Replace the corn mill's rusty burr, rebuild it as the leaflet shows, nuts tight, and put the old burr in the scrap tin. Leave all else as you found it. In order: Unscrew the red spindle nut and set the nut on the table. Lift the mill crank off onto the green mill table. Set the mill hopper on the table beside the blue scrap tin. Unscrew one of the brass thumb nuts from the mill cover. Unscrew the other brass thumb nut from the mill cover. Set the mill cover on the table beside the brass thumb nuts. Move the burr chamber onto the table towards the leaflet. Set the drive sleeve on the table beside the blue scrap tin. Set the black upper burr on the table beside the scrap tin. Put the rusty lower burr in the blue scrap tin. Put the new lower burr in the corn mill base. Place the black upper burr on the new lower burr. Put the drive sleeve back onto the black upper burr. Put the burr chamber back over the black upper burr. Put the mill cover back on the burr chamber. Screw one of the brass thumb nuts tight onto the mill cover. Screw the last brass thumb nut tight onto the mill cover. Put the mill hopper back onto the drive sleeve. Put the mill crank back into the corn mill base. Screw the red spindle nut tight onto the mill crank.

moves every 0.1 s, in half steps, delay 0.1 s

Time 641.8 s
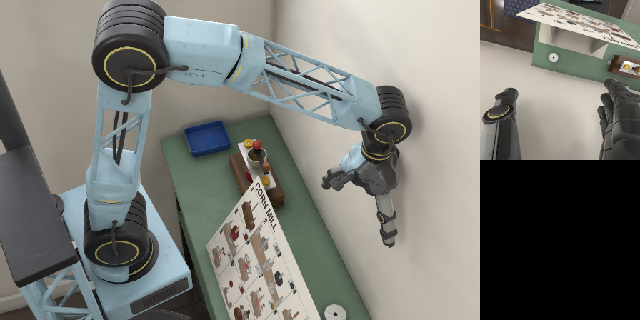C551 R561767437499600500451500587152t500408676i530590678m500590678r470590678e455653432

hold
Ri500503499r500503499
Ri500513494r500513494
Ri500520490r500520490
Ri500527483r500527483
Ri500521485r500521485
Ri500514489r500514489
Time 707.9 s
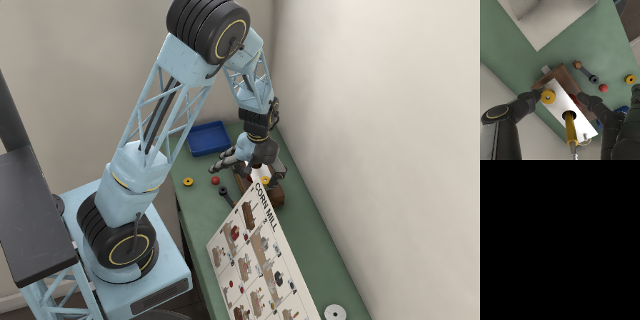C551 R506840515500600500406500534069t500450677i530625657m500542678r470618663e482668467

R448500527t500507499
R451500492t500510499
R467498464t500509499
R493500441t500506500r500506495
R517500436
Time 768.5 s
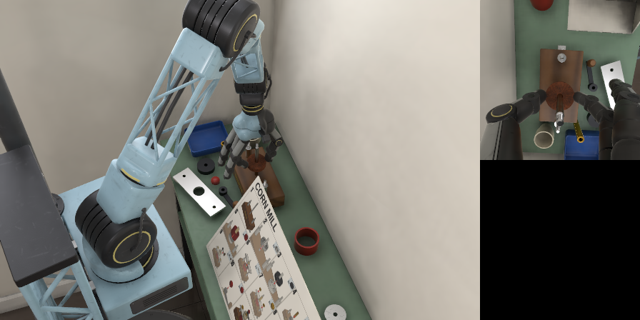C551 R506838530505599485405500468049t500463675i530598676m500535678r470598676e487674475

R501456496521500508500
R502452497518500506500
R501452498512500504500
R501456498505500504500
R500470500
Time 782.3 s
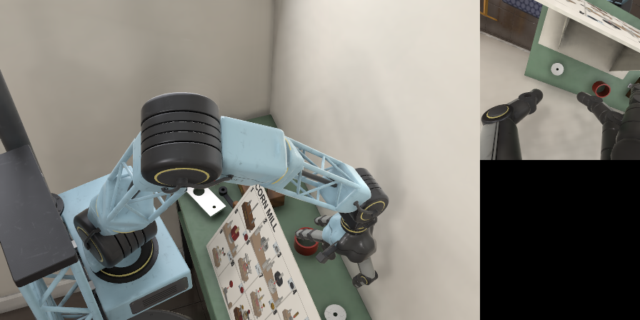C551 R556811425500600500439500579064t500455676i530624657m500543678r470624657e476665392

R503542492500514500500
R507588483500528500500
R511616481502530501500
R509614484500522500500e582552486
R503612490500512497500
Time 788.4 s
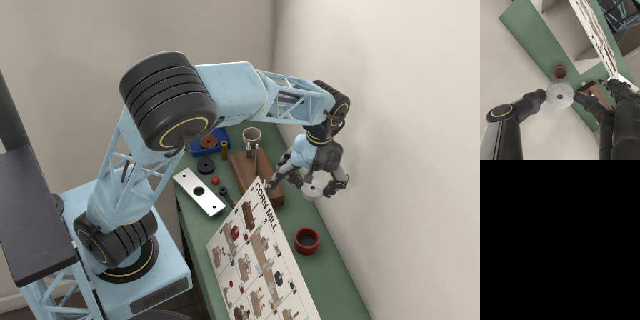C551 R538795474500600500405500532049t500463676i530595676m500535677r470595676e471659407

R448500606502464501500
R448506603502464501500
R446510602502466501500
R445514603502468501500
R444520598502468501500
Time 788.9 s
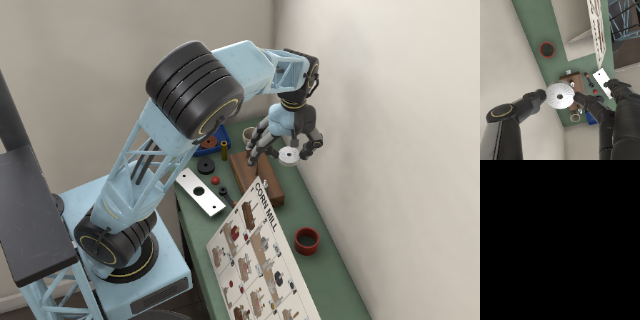C551 R523796503500600499400500498049t500463676i530595676m500535677r470595676e483662417

R445524593503470500500
R444532588503474500500e556528553
R446538582502476501500
R452550569502478501500
R460560555502482501500
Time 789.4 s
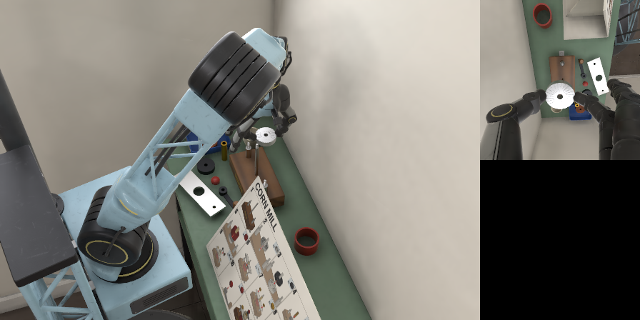C551 R510806525500600499403500474049t500463676i530595676m500535677r470595676e497670432

R473558534501486498500
R489548515
R499526502
R501510496502500501500
hold
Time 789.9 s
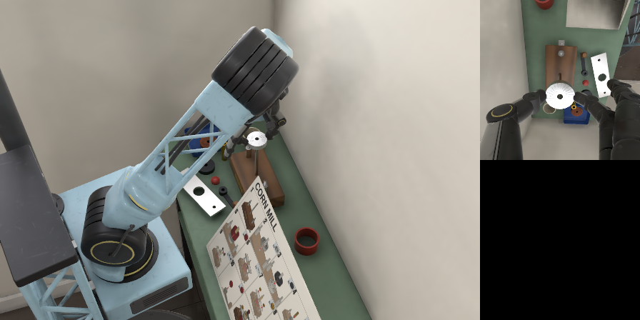C551 R506817530500600500405500468049t500463676i530595676m500535677r470595676e503674440

hold
hold
R500498500
R502500501
R502504501
R500508500
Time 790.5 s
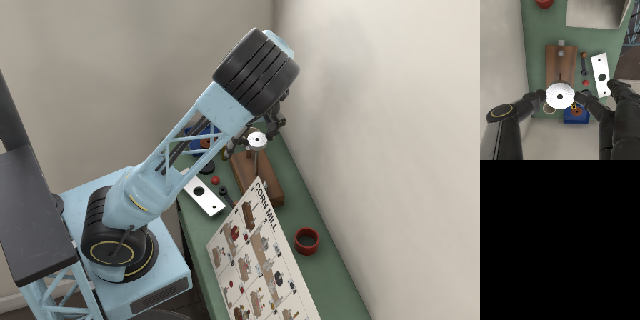C551 R507817530500600500405500468049t500463676i530595676m500535677r470595676e504675440

R498510499
R498510499
R500510500
R500510500
R499506502
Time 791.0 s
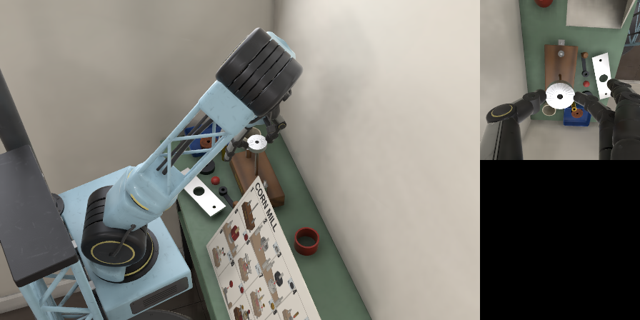C551 R506820530500600500405500468049t500463676i530595676m500535677r470595676e505676441

hold
R500498500
hold
hold
R500510500
R500528500
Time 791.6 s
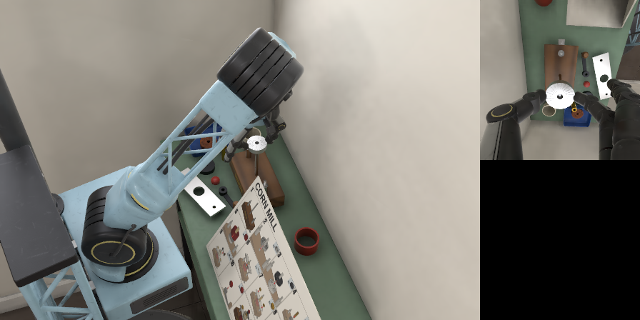C551 R506821530500600500405500468049t500463676i530595676m500535677r470595676e505676442

R500552500
R500568500498500499500
R499566502491500496500
R498552503480500493500
R496540505477500491500
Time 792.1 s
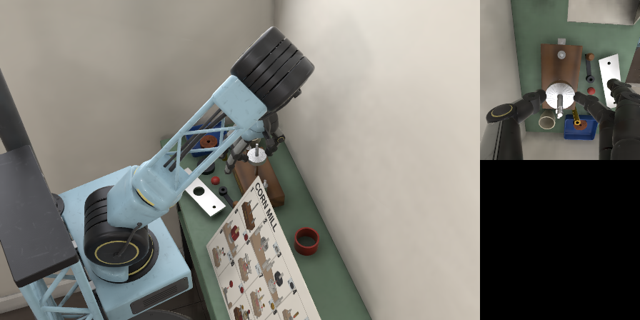C551 R506835530501600496405500468049t500463676i530595676m500535677r470595676e511682451

R498536503475500490500
R499532502477500491500e510536569
R498530503477500494500e510536561
R499526502480500493500e505534558
R497524500483500493500e500530554
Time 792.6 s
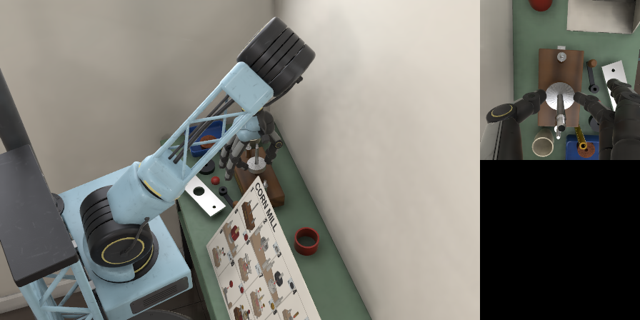C551 R506844531507597475405499468048t500463676i530595676m500535677r470595676e513691469

R497522500485500494500e499526546
R497520500486500495500
R499518502488500496500
R498516499492500497500
R498516499
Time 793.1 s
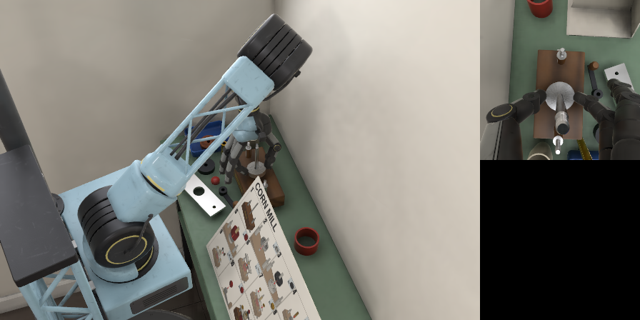C551 R506850531512592464405500468048t500463676i530595676m500535677r470595676e513699482

R498512499
R498508499
hold
hold
hold
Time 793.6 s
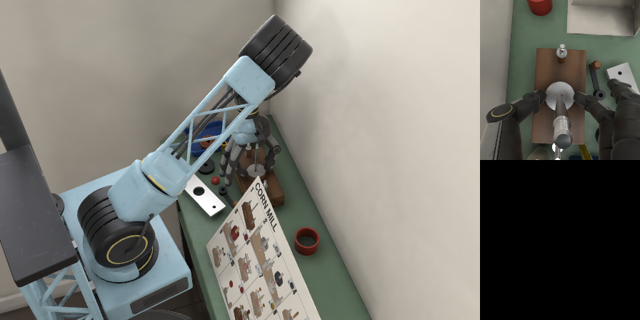C551 R506852531512592463405500468048t500463676i530595676m500535677r470595676e514700483

R500500500t500513497m500481495
Rt500503499m500495499
Rt500499500m500501500
hold
Rt500499500
Rt500499500m500500499
